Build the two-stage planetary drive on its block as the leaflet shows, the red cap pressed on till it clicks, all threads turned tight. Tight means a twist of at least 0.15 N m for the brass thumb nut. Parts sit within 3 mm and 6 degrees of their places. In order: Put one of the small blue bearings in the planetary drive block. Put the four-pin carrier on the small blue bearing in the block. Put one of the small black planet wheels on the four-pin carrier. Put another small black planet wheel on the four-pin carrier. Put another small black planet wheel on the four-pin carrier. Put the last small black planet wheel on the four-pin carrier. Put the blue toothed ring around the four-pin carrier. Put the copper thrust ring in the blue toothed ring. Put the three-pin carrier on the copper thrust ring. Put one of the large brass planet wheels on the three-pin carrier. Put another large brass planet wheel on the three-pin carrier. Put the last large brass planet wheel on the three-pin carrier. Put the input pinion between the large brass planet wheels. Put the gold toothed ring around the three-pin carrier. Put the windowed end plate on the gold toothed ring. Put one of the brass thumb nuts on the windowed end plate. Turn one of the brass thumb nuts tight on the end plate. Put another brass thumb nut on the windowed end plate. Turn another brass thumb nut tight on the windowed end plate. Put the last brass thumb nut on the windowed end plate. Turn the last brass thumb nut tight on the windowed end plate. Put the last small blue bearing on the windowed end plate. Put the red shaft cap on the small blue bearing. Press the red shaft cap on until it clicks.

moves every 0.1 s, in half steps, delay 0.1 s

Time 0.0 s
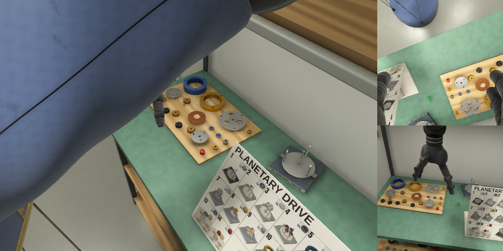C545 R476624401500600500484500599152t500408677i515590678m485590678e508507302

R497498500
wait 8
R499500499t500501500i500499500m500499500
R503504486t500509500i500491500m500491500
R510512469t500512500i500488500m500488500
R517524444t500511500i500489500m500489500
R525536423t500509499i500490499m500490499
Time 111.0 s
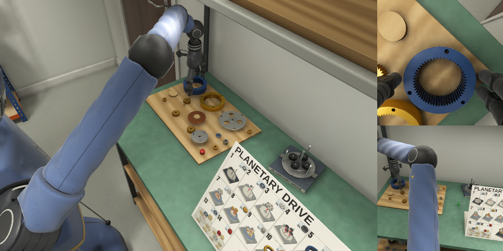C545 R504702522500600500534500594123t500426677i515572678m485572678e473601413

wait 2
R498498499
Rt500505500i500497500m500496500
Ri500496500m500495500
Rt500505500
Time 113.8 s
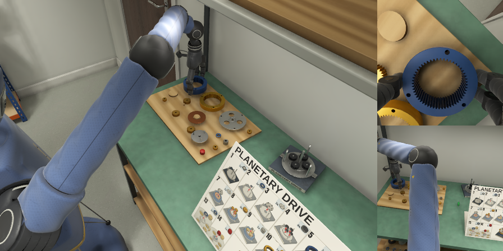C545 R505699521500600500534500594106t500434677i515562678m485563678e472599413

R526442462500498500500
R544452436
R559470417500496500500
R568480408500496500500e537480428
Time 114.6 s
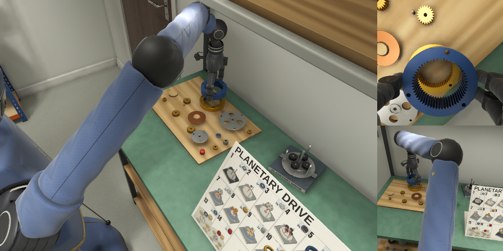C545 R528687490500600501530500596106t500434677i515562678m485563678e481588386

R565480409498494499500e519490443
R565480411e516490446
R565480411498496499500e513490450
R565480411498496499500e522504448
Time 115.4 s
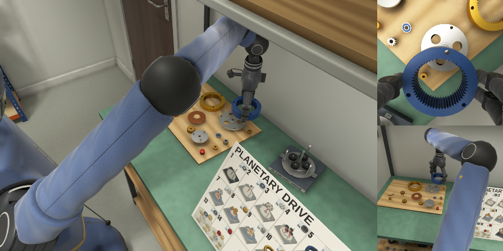C545 R556681452499600500523500597106t500434677i515562678m485563678e489585360

R565480411498496499500e506500466
R565480411498496499500e504500472
R565480411499496498500e506500475
R565478409499496498500
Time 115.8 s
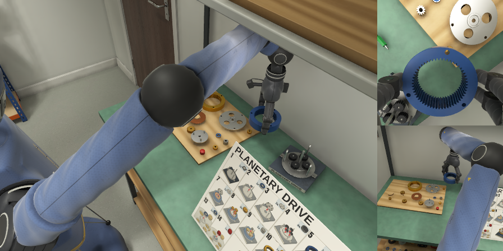C545 R571678433500600500520500598106t500434677i515562678m485563678e490584352

R563478410498496499500e520518477
R563480410498496499500e530530478
R565484411498496499500e535538481
R561482416498496499500e533538487
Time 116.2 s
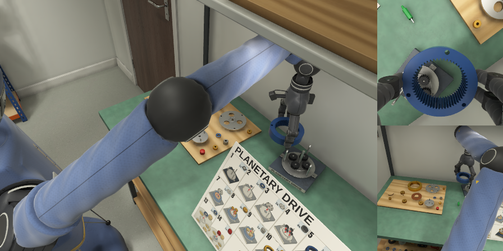C545 R585675414500600501517499599106t500434677i515562678m485563678e495588345

R552486426498496499500e531536495
R534500450
R516516474
R502514492
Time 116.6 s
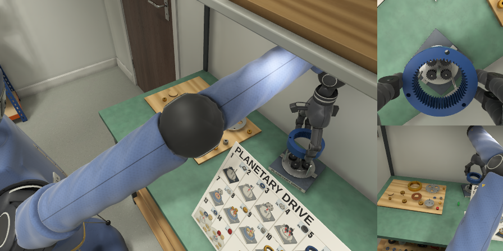C545 R593676402500600501515500599106t500434677i515562678m485563678e499593342

hold
hold
hold
R498502501
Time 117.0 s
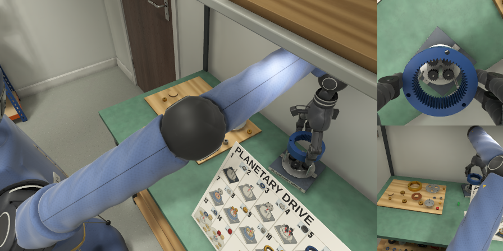C545 R593677402500600500515500599106t500434677i515562678m485563678e499593341

R499508504500498500500
R499512504
R498510501
hold
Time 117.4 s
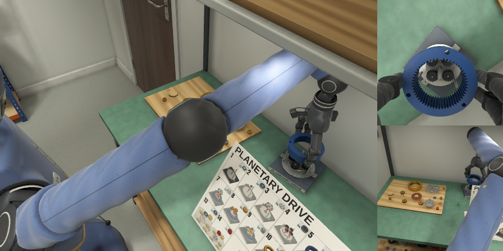C545 R594680402500600500514500599106t500434677i515562678m485563678e500594340

hold
hold
hold
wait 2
R498500501
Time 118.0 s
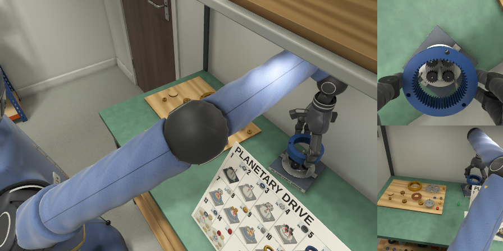C545 R594680402500600500514500599106t500434677i515562678m485563678e500595340

R496504501
R496506501
R496506501
hold
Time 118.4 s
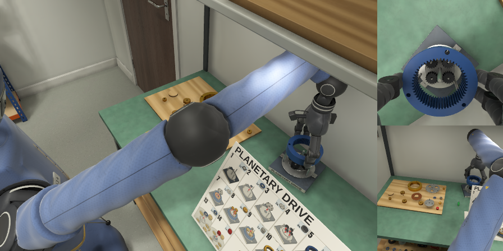C545 R594682402500600500514500599106t500434677i515562678m485563678e501595339

hold
hold
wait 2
R496508501
R496522501
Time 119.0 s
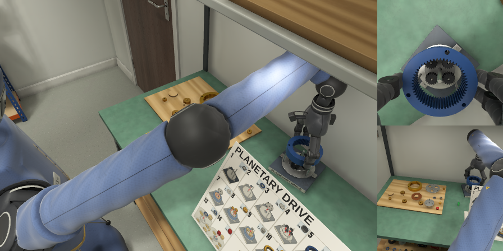C545 R594683402500600500514500599106t500434677i515562678m485562678e501596338

R498534501
R498536501e516524490
R496530501e511518491
R496518501e510514495
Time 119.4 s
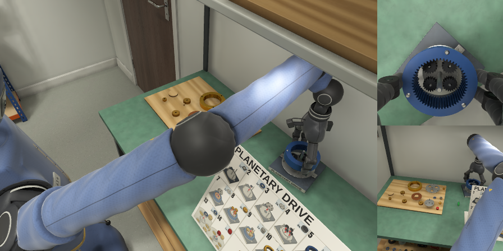C545 R594691402500600500514500599106t500434677i515562678m485562678e504599336

R496512501e509514497
R498514501e511518497
R498516501e511518499
R496516501500500500500e510516501
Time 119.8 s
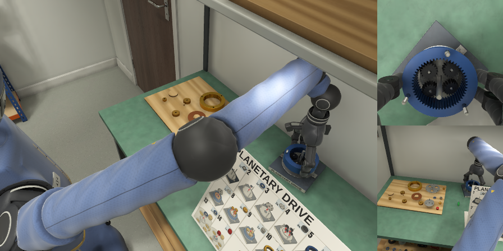C545 R594694402500600500514500599106t500434677i515562678m485562678e505600334

R496520501e510516501
R498524501e511518505
R498522501
hold
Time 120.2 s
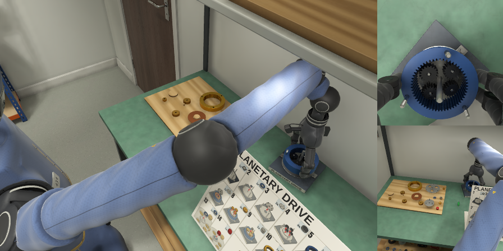C545 R594696402500600501514499599106t500433677i515562678m485562678e505601333

hold
hold
hold
hold
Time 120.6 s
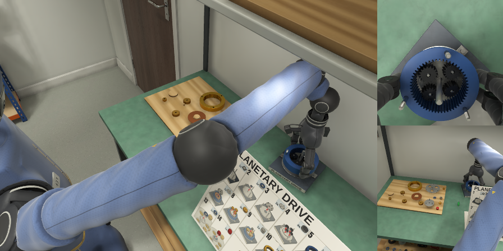C545 R594696402500600501514499599106t500433677i515562678m485562678e505601333

R496506499
R496500499
R498492499
R498486499
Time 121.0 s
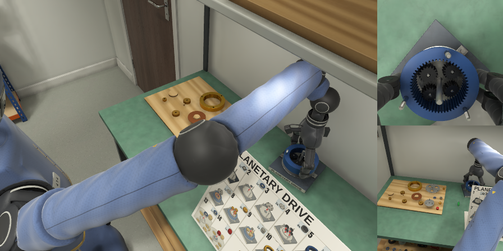C545 R594696402500600501514499599106t500433677i515562678m485562678e505601333

R498484501
R500484500
R500486500
hold
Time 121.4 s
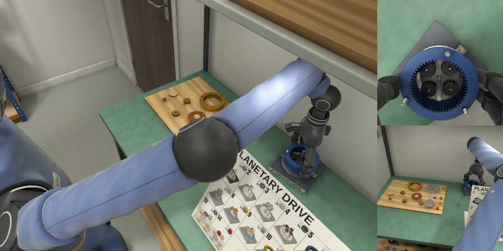C545 R594694402500600500514500599106t500433677i515561678m485562678e505600335

hold
hold
R498500499
R498504499
R498508499
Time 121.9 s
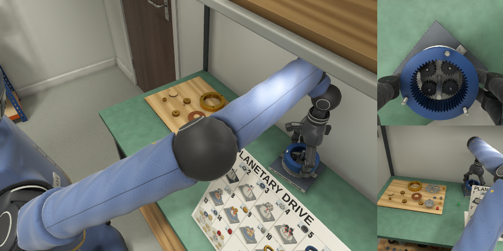C545 R594694402500600500514500599106t500433677i515561678m485562678e505601334

R498508499
R498510499
R498512499
R498512499
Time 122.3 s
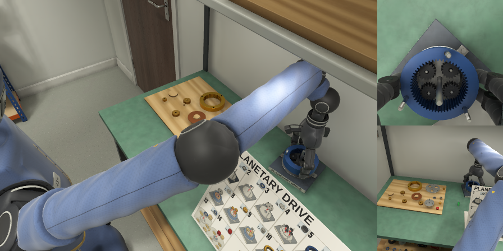C545 R594697402500600500514500599106t500433677i515562678m485562678e506602333

R498510501
hold
hold
R490498497t500532498i500477499m500475499
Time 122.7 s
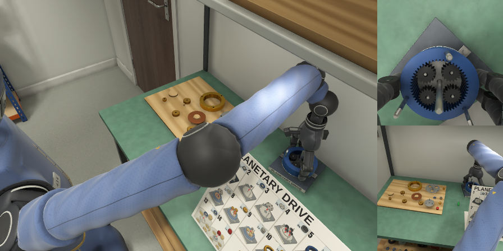C545 R594699402500600500514500599106t500434677i515562678m485562678e506603333

R481498492t500541496i500470498m500469498
R476496489t500542495i500469497m500467497
R471494485
R465494483e497496470
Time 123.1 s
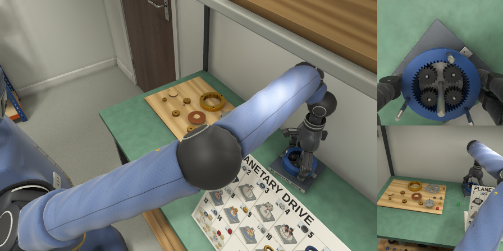C545 R592700401500600499514501599105t500437677i515564678m485565678e506602329

R463494483
R463492483
R468494480i500466498
R473496479
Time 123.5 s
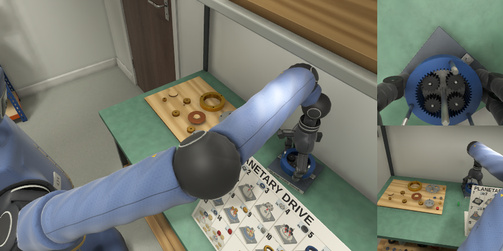C545 R587699399501600500514500599099t500444677i515562678m485571677e504600323

R479496479
R488498484
R498498487
Rt500520496i500481498
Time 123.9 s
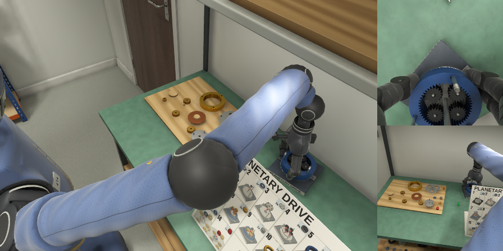C545 R583699398500600500512500599082t500456676i515549678m485571677e503600320

Ri500482498
Ri500483498
hold
Ri500485498
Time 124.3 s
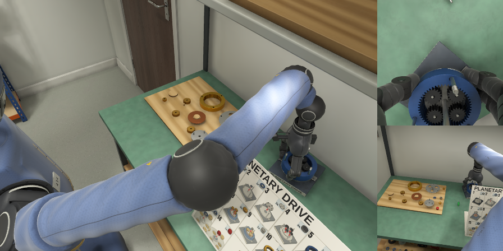C545 R583699397500600500512500599080t500456676i515546678m485569677e503600320

Ri500486498
Ri500487498
Rt500520496
Rt500533490i500475495m500448494
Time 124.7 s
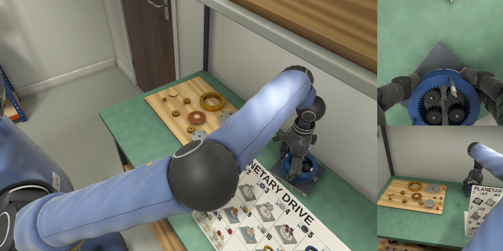C545 R583699397500600500513500599078t500456676i515544678m485568677e503600319

hold
Rt500534490m500448494
Rt500532490i500480495m500448493
Rt500530490i500485496m500447492
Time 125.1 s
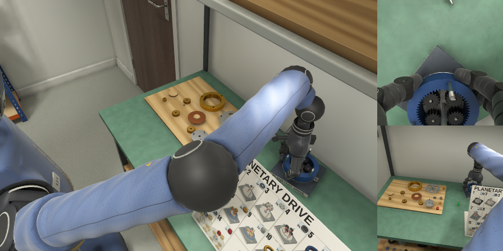C545 R582699397500600500513500599060t500463675i515527675m485563678e503600319

Rt500529490i500488497m500447491
hold
Rt500528490i500495499m500448490
Rt500527490i500496499m500448490
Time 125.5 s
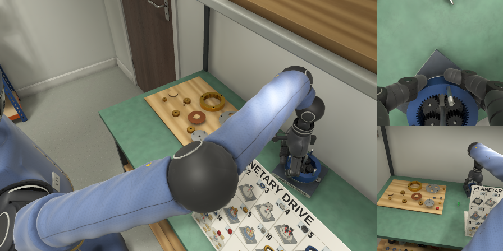C545 R582699397499600501512499599042t500470674i515514672m485557679e504600319

Rt500525490i500496499m500449489
Rt500523491i500496499m500451489
Rt500521492i500495499m500453488
Rt500513496i500491498m500461489
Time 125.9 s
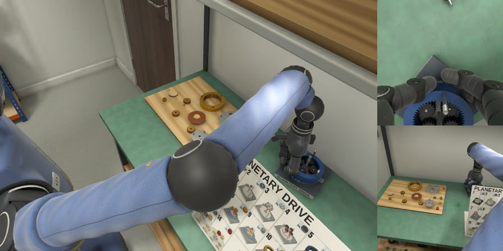C545 R583699397500600501512499599005t500493666i515509671m485531677e504600320

Rt500508499i500490498m500467490
Rt500508499i500489497m500469490
R503496490t500509497i500487496m500470489
Rt500510495i500486494m500472489
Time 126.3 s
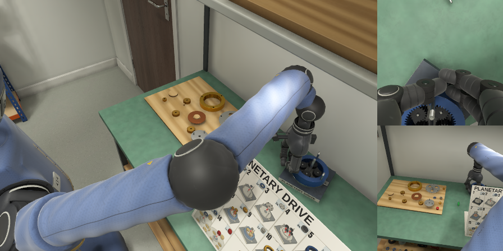C545 R583699398500600500512500599000t500499666i515507672m485517676e504600320

Rt500511495i500484494m500473490
R503498490t500511495i500484494m500475490
Rt500512494i500483493m500477490
Rt500512494
